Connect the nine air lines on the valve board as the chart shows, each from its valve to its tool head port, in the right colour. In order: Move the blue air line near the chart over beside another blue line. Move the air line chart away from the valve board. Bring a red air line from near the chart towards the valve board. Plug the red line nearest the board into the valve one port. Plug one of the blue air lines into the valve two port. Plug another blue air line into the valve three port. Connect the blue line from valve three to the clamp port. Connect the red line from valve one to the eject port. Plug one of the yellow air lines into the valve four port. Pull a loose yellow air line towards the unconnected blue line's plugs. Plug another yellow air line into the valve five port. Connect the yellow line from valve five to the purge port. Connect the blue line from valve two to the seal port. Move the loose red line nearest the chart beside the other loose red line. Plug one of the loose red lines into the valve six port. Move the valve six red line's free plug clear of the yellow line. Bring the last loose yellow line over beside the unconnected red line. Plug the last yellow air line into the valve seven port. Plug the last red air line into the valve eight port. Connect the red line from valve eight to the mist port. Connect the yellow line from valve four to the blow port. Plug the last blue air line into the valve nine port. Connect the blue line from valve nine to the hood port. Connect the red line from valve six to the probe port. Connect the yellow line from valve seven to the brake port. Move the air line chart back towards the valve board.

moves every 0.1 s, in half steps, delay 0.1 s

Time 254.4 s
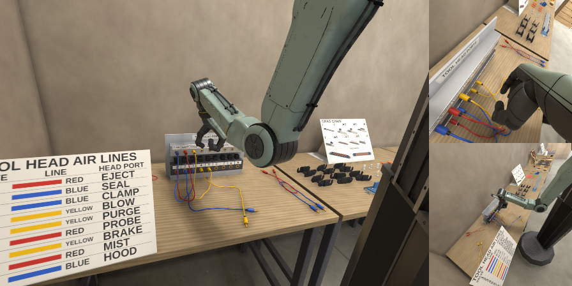C519 R494574442463593507590534527010t522536629i523577630m508553589r487549580e533534356

R514512485502476505500
R526522475504464506500
R533526469505452507500
R535530464506444510500
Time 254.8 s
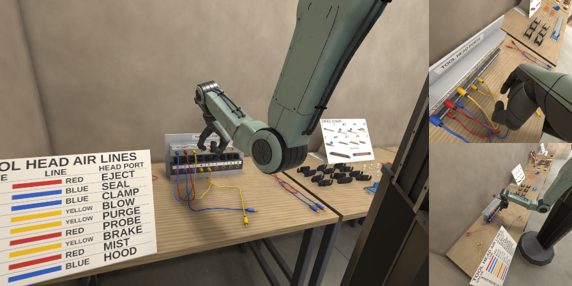C519 R496576439459591501583536542010t522536629i523577630m508553589r487549580e538536349

R537532460508442511500
R536534457511442510500
R533534458512442508500
R531534459513446506500
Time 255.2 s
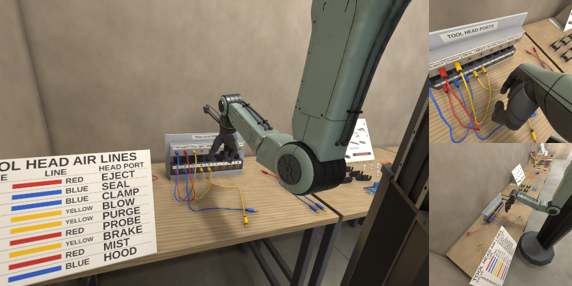C519 R504583430456589487553538576010t522536629i523577630m508553589r487549580e547538333

R527534462513450506500
R524536463513452504500
R521538461515454501500
R519542460518456500500
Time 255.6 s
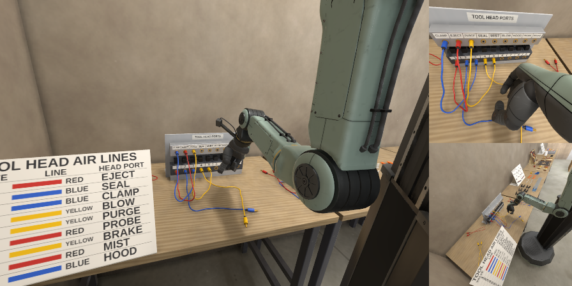C519 R510591421459589478517531593010t522536629i523577630m508553589r487549580e550537320

R514548462521456499500
R508552464522456495500
R506554469526456492500
R501558474527458491500
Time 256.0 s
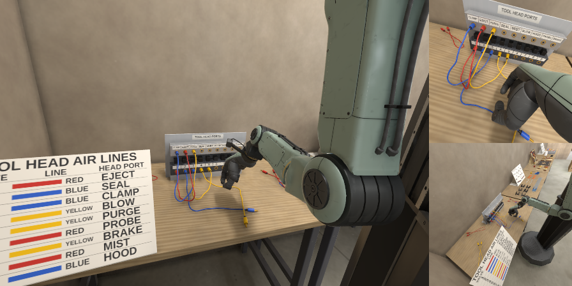C519 R514601413468593479484517597010t522536629i523577630m508553589r487549580e549535311

R500550482524464492500
R501536489519474493500
R500520496511484496500
hold
